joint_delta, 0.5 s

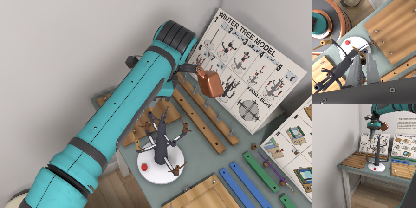R joints 32 -8 96 12 101 54, 490 -213 277, -2 25 -97, 100 10 0, 10. Base. Camera 16 -215 925, 58 -1 -81, -2 -100 0

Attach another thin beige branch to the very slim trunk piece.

R495497509497492504490 B500500500
